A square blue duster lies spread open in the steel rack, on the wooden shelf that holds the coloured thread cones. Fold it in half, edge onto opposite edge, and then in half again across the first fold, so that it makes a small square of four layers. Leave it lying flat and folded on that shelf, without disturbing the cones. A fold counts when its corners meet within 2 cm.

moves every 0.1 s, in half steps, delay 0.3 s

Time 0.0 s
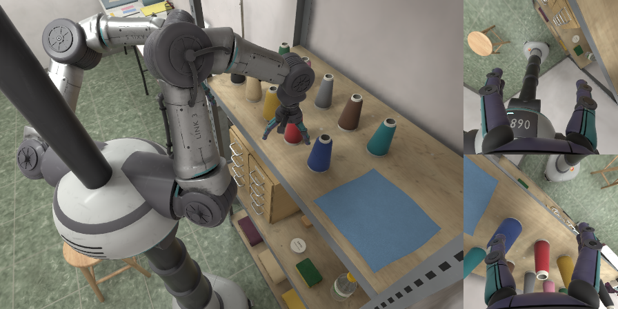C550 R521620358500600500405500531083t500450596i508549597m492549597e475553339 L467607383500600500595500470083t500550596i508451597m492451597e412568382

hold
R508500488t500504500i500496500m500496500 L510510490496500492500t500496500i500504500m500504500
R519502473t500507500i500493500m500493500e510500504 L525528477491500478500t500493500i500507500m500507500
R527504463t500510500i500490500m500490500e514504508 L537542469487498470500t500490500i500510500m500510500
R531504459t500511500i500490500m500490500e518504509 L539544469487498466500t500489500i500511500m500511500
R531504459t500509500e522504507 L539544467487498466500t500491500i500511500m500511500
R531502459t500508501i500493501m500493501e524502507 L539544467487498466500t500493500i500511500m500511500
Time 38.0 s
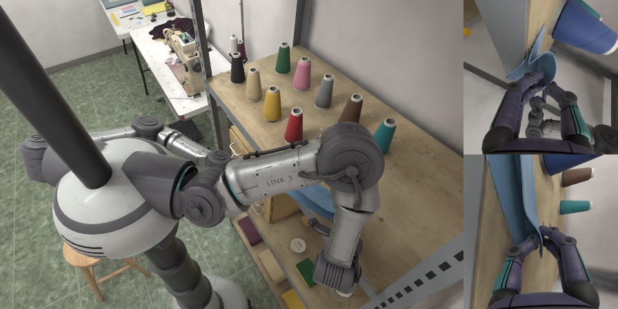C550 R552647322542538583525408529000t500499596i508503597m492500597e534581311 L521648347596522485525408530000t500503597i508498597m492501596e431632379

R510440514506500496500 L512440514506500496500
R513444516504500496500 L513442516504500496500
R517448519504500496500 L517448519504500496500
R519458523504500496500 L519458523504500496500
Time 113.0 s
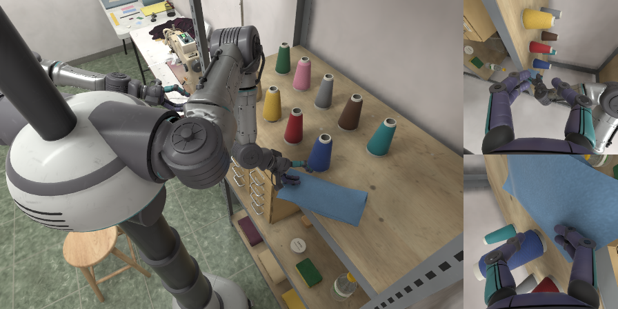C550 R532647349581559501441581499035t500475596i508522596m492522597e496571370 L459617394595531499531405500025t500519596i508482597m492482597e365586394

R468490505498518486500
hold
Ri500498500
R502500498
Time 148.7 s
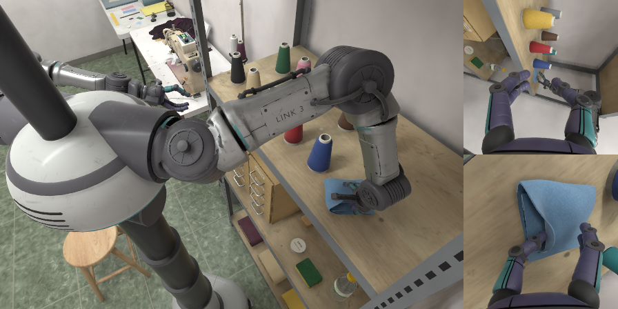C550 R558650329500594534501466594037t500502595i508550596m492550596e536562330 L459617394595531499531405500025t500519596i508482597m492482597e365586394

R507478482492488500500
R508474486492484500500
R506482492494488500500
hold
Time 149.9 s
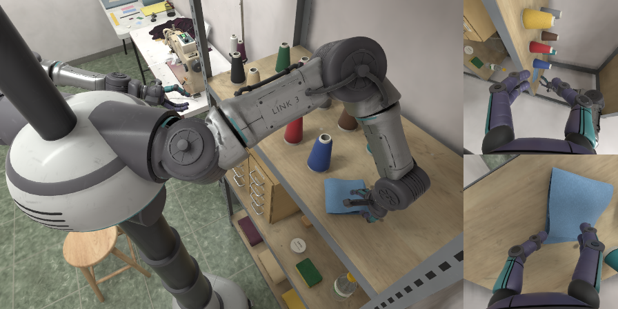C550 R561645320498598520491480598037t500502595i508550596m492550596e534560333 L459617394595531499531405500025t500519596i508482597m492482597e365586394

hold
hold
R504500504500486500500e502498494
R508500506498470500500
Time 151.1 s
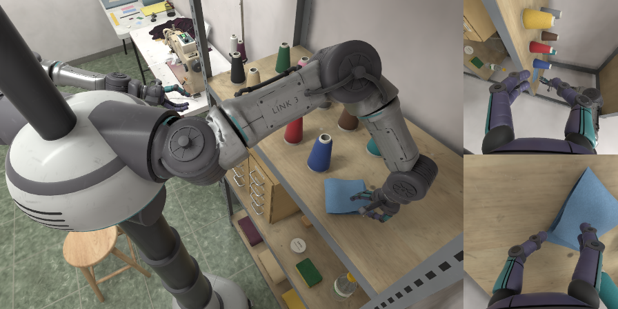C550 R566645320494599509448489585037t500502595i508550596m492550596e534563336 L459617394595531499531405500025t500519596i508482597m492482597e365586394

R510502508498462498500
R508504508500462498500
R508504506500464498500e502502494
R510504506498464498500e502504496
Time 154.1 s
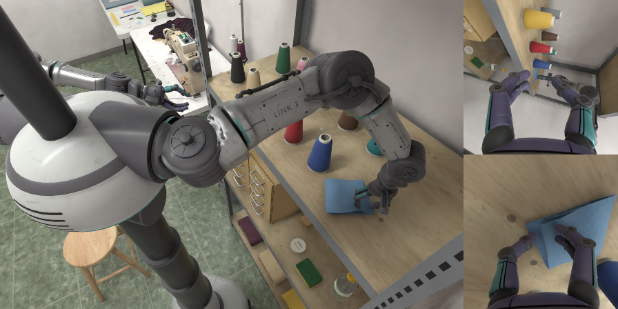C550 R568650328491600502405491528020t500491596i508522597m492522597e534568338 L459617394595531499531405500025t500519596i508482597m492482597e365586394

hold
Ri500496500m500496500
hold
Ri500496500m500496500
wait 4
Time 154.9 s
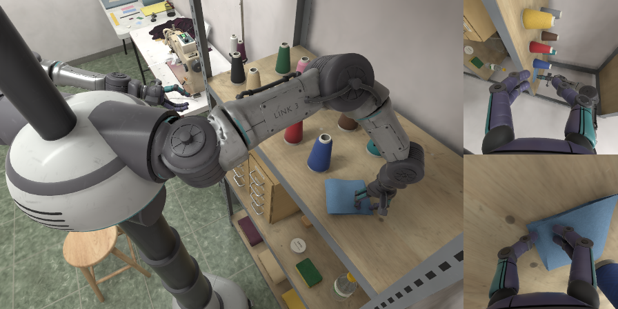C550 R568651328491600503405491528016t500491596i508518597m492518597e534569338 L459617394595531499531405500025t500519596i508482597m492482597e365586394

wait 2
R500496498
R500488498
R500478500
R500468500
R500462500
R500462500
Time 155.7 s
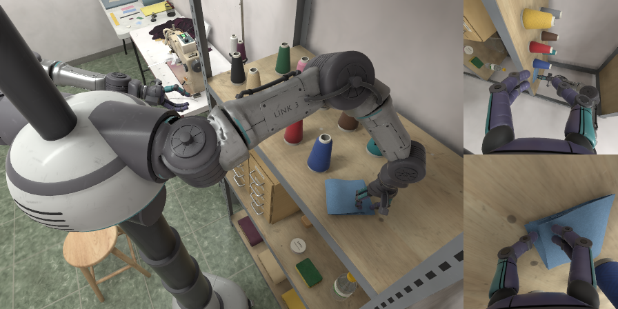C550 R568649328491600503405491528016t500491596i508518597m492518597e534568338 L459617394595531499531405500025t500519596i508482597m492482597e365586394

R500474500
hold
hold
hold
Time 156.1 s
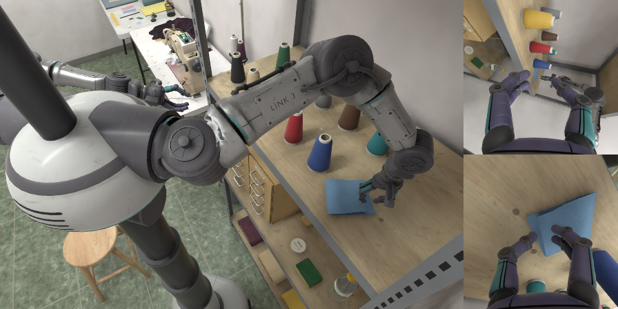C550 R568642328491600503405491528015t500491596i508518597m492518597e532563339 L459617394595531499531405500025t500519596i508482597m492482597e365586394

R479500477t500508500i500491486m500491485
R457498456t500509500i500489475m500489475
R448496446t500507500i500491477m500491477e501462470
R450498446i500498486m500499487
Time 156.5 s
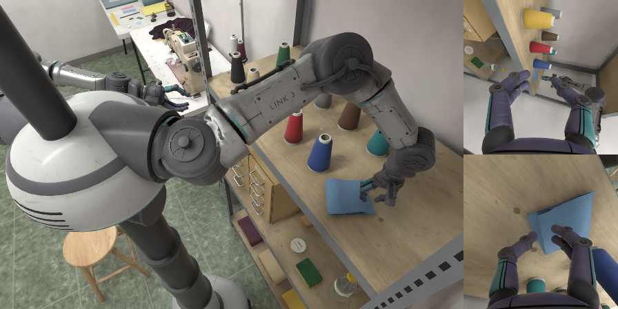C550 R568641327491600503405491528015t500491596i508517597m492517597e532562339 L459617394595531499531405500025t500519596i508482597m492482597e365586394

R450498446t500502500i500501496
R450498448500500500500i500501498m500501498
R452496448
R452496446
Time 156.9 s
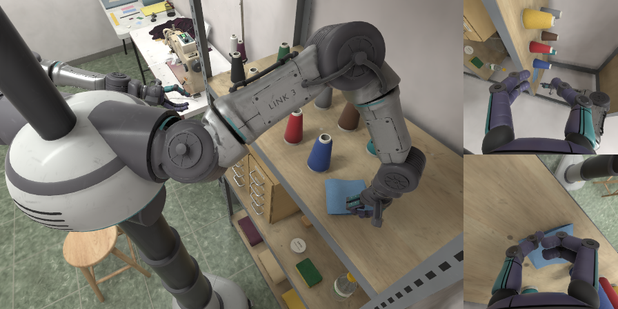C550 R556641315491600503405491528000t500499596i508506572m492507572e532553332 L459617393595531499531405500025t500519596i508482597m492482597e365586394

R450498446
R450498446
R452498448e498482442
R454498452e498488448
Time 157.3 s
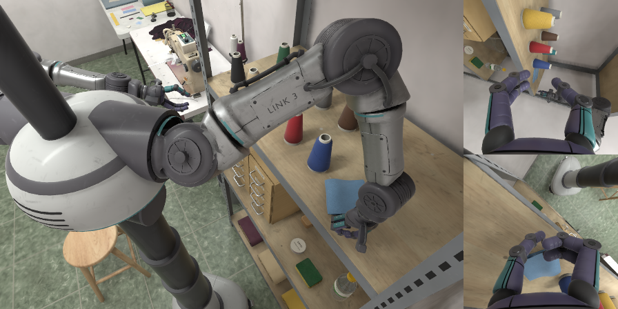C550 R547640305491600503405491528000t500500596i508507571m492507571e532550326 L459617394595531499531405500025t500519596i508482597m492482597e365586394

R469498469e497492472
Re498500494
hold
hold
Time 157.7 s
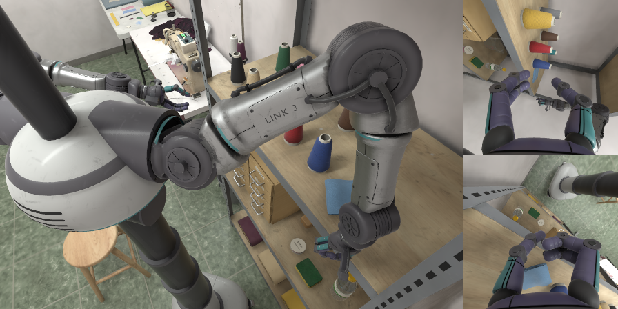C550 R537640295491600503405491528000t500500596i508507571m492507571e532546314 L459616393595531499531405500025t500519596i508482597m492482597e365586394

Ri500501501m500500501
Rt500493502i500503508m500503508
Rt500477505i500514521m500514521
Rt500460502i500531525m500531525
Rt500457498i500537518m500538518
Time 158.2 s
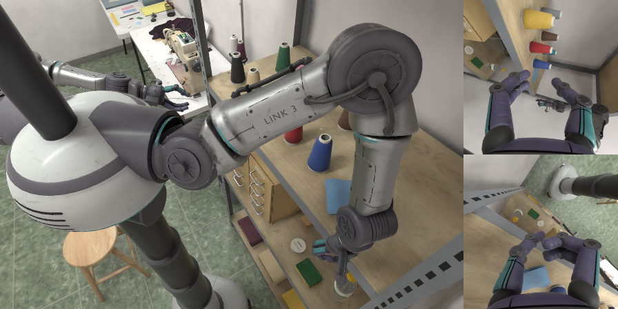C550 R536640294491600503405491528000t500500596i508507572m492507572e532546314 L459617394595531499531405500025t500519596i508482597m492482597e365586394

Rt500469495i500528507m500528507
Ri500516499m500516499
hold
hold
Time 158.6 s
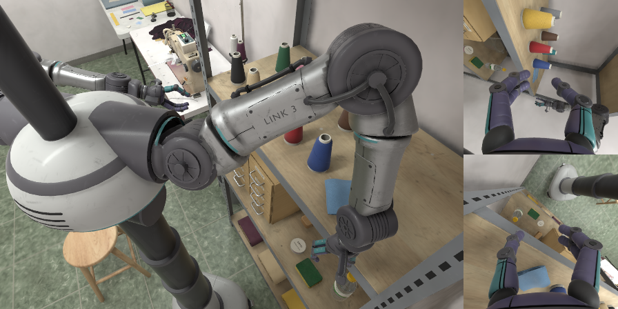C550 R536640294491600503405491528056t500466601i508533597m492533598e532546314 L459617394595531499531405500025t500519596i508482597m492482597e365586394

hold
Ri500501500
hold
hold
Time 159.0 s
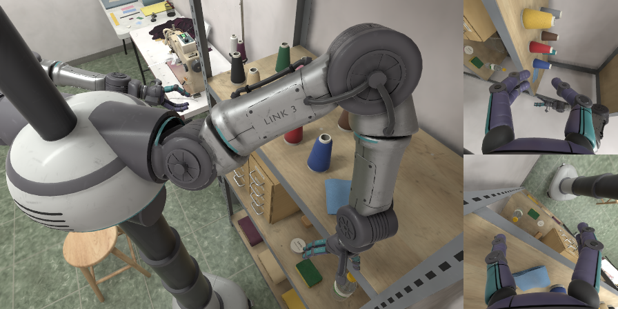C550 R536640294491600503405491528083t500450596i508548597m492548597e532546314 L459617394595531499531405500025t500519596i508482597m492482597e365586394

hold
hold
hold
hold
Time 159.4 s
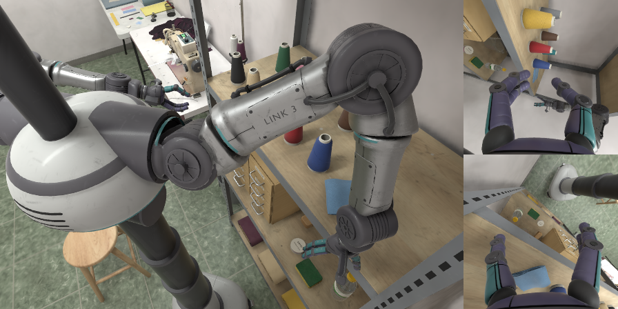C550 R536640294491600503405491528083t500450596i508549597m492549597e532546314 L459617394595531499531405500025t500519596i508482597m492482597e365586394

hold
hold
hold
hold
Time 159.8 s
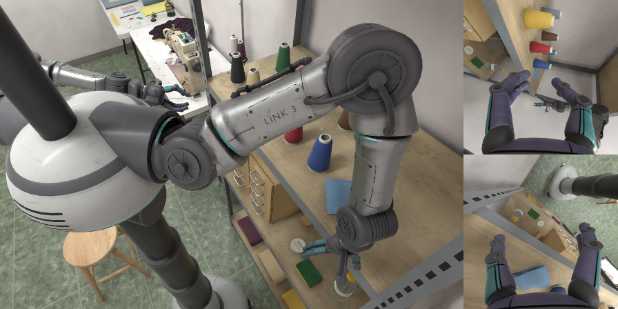C550 R536640294491600503405491528083t500450596i508549597m492549597e532546314 L459617394595531499531405500025t500519596i508482597m492482597e365586394

done
